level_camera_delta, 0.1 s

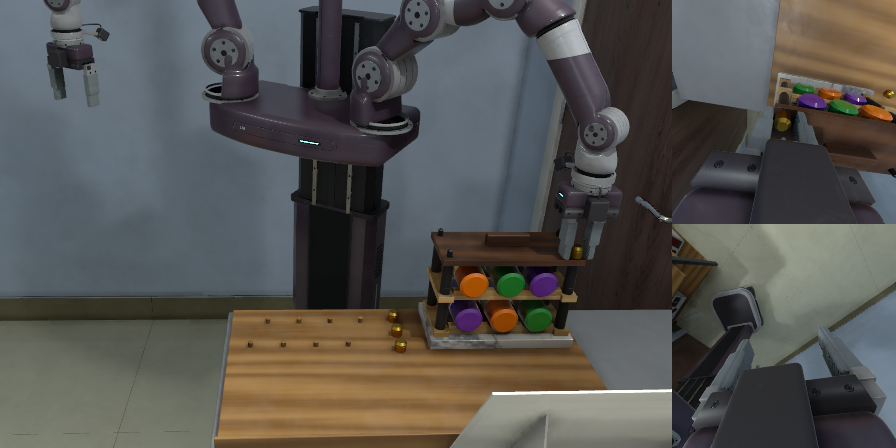R -585 435 1493, 0 100 0, -89 0 46, 94. L 447 544 1026, 0 100 1, -100 1 -6, 32. Base. Camera 752, 2 44 90, 100 -4 0

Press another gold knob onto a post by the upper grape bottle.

R500500500 L500500500500500500500 B500500500
